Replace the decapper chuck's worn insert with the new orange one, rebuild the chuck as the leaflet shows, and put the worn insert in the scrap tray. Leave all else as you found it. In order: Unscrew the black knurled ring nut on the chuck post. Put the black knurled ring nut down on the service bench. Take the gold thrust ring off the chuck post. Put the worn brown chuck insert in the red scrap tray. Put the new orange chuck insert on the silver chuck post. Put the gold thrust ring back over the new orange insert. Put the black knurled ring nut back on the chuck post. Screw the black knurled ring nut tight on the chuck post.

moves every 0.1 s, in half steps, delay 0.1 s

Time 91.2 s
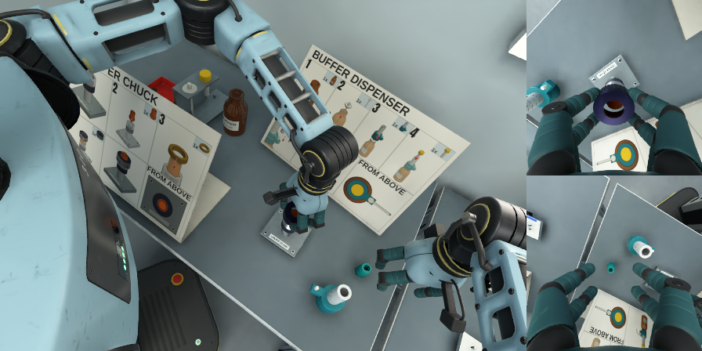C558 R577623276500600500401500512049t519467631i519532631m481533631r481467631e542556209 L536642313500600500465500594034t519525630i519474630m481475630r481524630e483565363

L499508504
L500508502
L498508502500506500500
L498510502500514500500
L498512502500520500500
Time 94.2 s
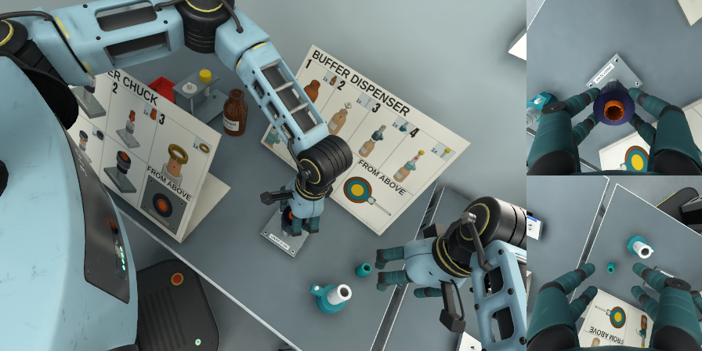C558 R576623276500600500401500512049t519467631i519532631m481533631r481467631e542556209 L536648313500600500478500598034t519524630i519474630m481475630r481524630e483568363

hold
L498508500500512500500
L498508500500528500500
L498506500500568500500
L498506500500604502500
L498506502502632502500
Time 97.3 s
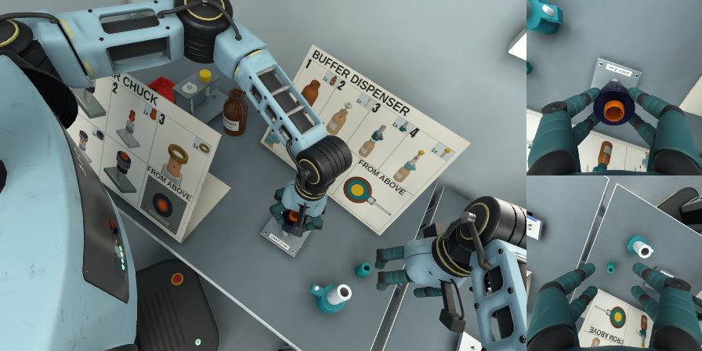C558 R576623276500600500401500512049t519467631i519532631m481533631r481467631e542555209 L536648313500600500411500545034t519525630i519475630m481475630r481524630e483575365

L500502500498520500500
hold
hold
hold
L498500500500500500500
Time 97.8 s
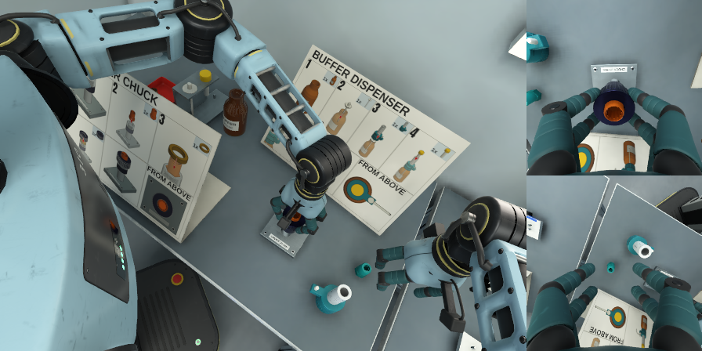C558 R577623276500600500401500512049t519467631i519532631m481533631r481467631e542555209 L536648313500600500418500558034t519524630i519474630m481475630r481524630e483575365

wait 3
L500500500500496500500t499487496i500520493m500520493r500480493
L500500500500492502500t500498499i500504499m500503499r500497499
L500500500500486502500t500502500i500498500m500498500r500502500
L500500500500474500500t500503500i500496500m500496500r500503500
L498500500500436500500t500507500i500492500m500492500r500507500
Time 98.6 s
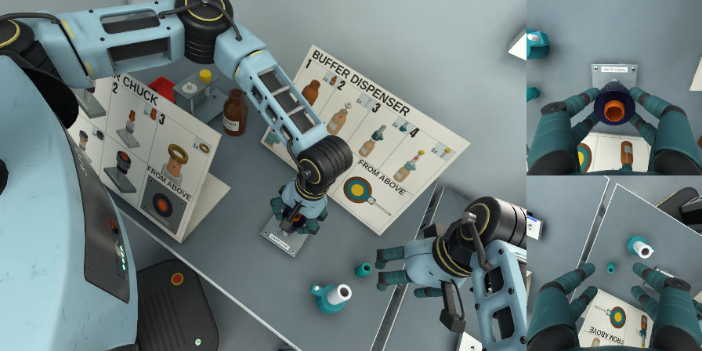C558 R577623276500600500401500512049t519467631i519532631m481533631r481467631e542555209 L536648313500600500414500552040t520528630i519472630m481473630r481527630e483575365

L498498500500394500500t499508501i500492501m500491501r500508501
L496498499500362500500t499508501m500493501r500509501
L496498499500350500500t499503501i500497501m500497501r500505501
L498498502500346500500m500499500r500501500
L498500502500346498500
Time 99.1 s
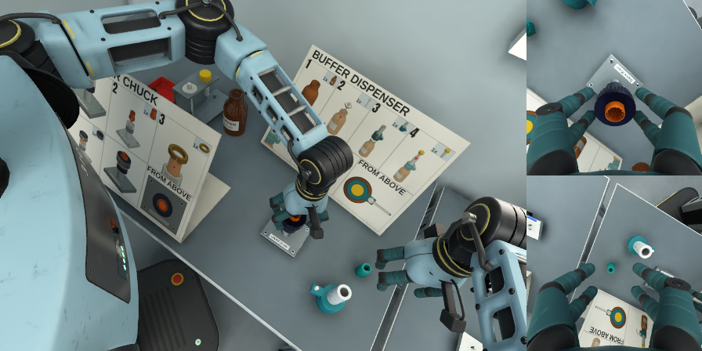C558 R577623276500600500401500512049t519467631i519532631m481533631r481467631e542555209 L536648313499600500406499465055t519536631i519465631m481465631r481536631e483575365

L498500502500344498500t500499500
L498500502500346498500e502494500
L498498502500346500500
L498498500500346500500
L496500499500346500500
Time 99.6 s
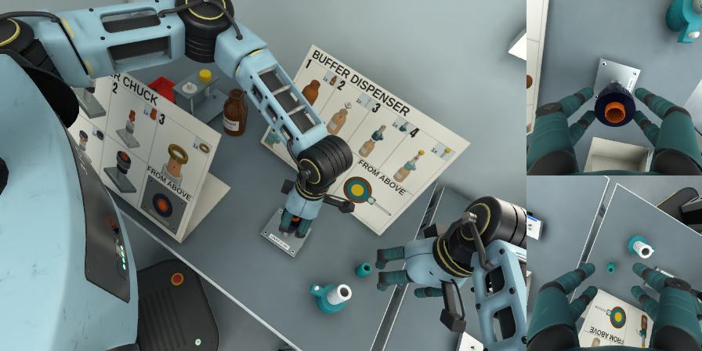C558 R577623276500600500401500512049t519467631i519532631m481533631r481467631e542555209 L537648313500600500490500400054t519535631i519465631m481465631r481535631e483574365

L498500500500346500500
L498498502500346500500
L498498502500346500500e501492496
L496498501500346500500
L496500499500346500500
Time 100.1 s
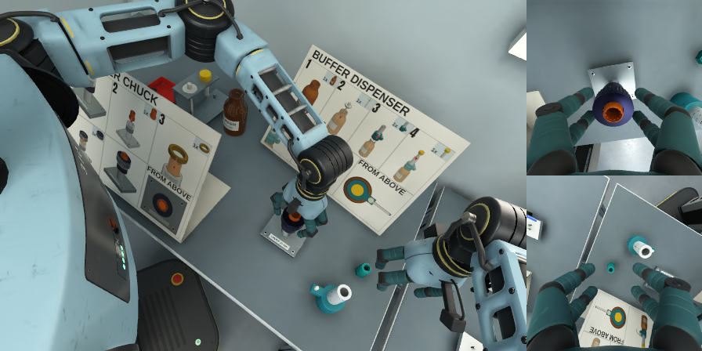C558 R577623276500600500401500512049t519467631i519532631m481533631r481467631e542555209 L536648313500600500585500448054t519535631i519465631m481465631r481535631e483573365

L498500500500344500500
L498500500502344500500
L498498502502346500500
L498498502500346500500
L498498502500346500500
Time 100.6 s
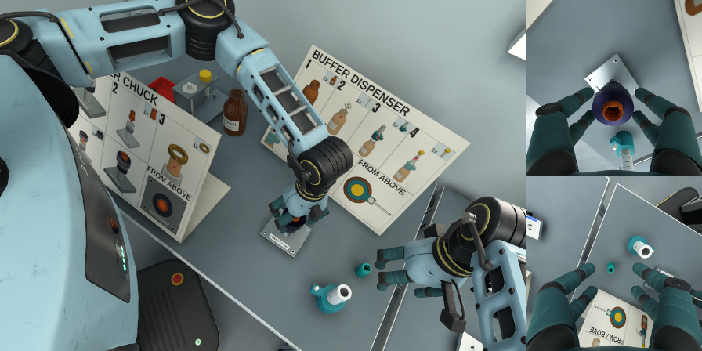C558 R577623276500600500401500512049t519467631i519532631m481533631r481467631e542555209 L536648313500600501584500554054t519535631i519465631m481465631r481535631e483572364

L496500501500346500500e500494498
L498500502500346500500
L498500502500354500500
L498498500500396500500
L498498500500444500500
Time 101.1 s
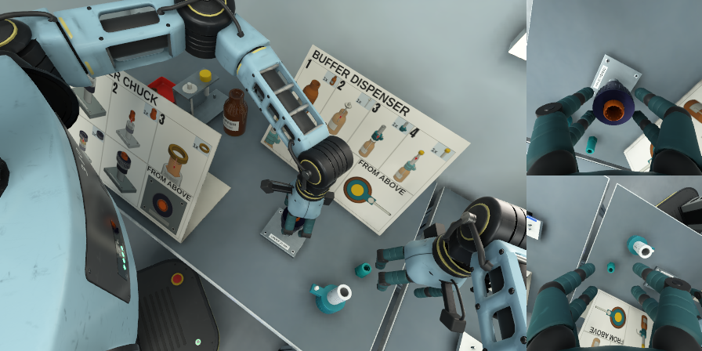C558 R577623276500600500401500512049t519467631i519532631m481533631r481467631e542555209 L537648313499600500496500600054t519535631i519465631m481465631r481535631e483571364

L498498500500480500500
L498500502
hold
hold
hold
L496498499500512500500t500494500i500506500m500506500r500494500
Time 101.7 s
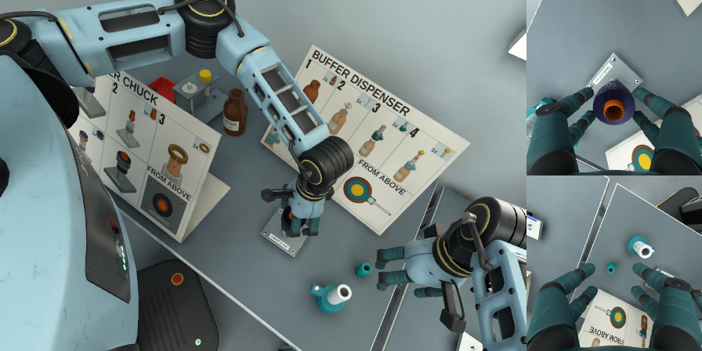C558 R577623276500600500401500512049t519467631i519532631m481533631r481467631e542555209 L537648313499600500487500599054t519535631i519465631m481465631r481535631e483571364

L498498500500530500500t500488500i500512500m500512500r500488500
L498498500500572500500t500488500i500512500m500512500r500488500
L498498502500610500500m500508500
L498498500498640500500t500493497i500512496m500510497r500490497
L498500500498650500500t500484494i500526490m500524491r500478492
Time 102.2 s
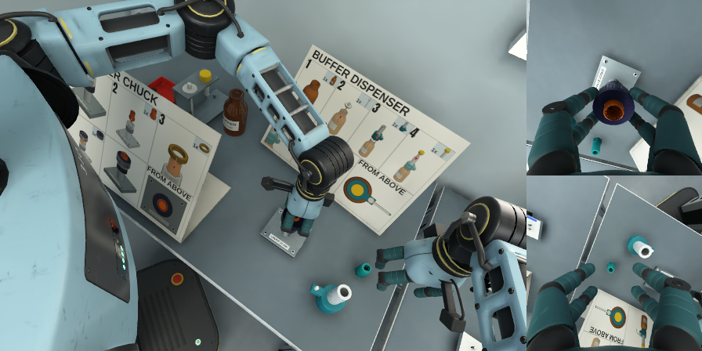C558 R576623276500600500401500512049t519467631i519532631m481533631r481467631e542555209 L536648313499600500539500592039t519527632i519471632m481473632r481525631e483572364

L498500500500654500500t500478491i500536484m500534485r500469486
L498498502500654498500m500532486r500471487
L498498502500654498500i500534485e500500500
L497496504500654498500t499480493
L499496504500654500500
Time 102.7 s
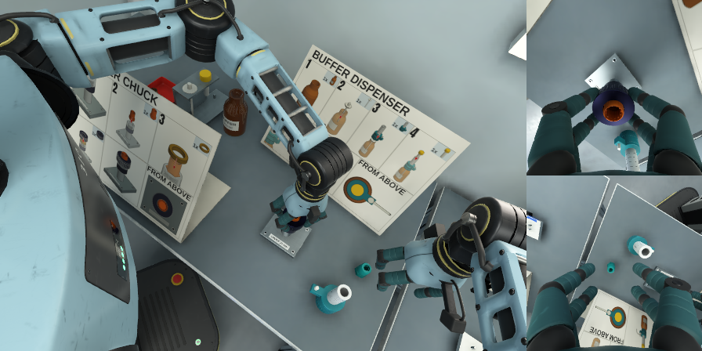C558 R577623276500600500401500512049t519467631i519532631m481533631r481467631e542555209 L536648313500600500600500505036t520525630i519473631m481475631r481523630e483573364

L499496504500656500500
L499496504500656500500
L499496504498654498500
L501496504498654498500
L501496504498654498500
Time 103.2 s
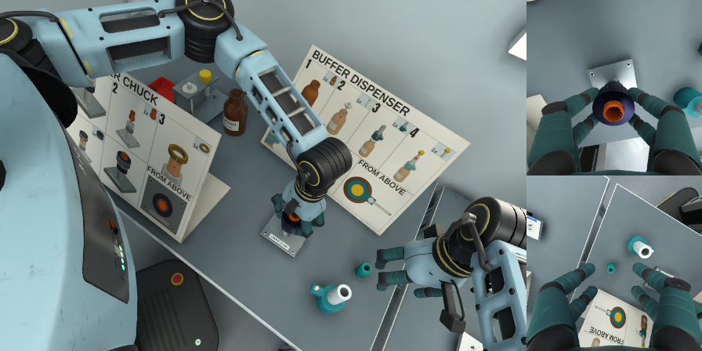C558 R576623276500600500401500512049t519467631i519532631m481533631r481467631e542555209 L536648313500600500548500413036t520525630i519473631m481475631r481523630e483574365

L501496504500654498500
L503496505500654498500
L504496503500654500500
L504496503498654500500
L504496501498656500500
